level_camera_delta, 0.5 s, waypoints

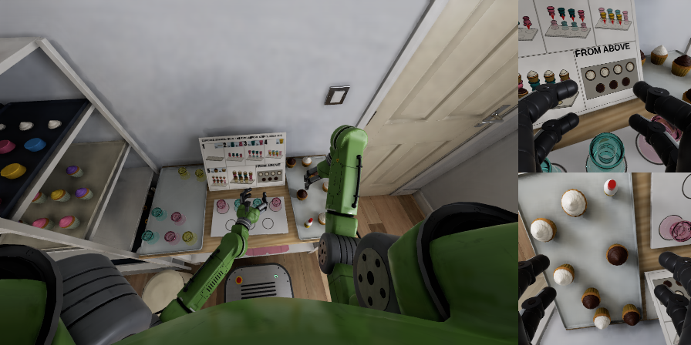R 254 614 345, 0 100 0, -100 0 5, 103, tips 18 -60 147, 18 59 147, -18 59 147, -18 -59 147. L -12 716 345, 30 29 91, 95 0 -31, 51, tips 19 34 146, 18 -33 146, -18 -34 146, -18 34 146. Base. Camera 859, 0 84 55, 100 0 0

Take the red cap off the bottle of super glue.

R499507486500522500469t500512500i500478500m500478500r500522500 L550498496503524499501t500500500i500501500m500500500r500500500 B500500500
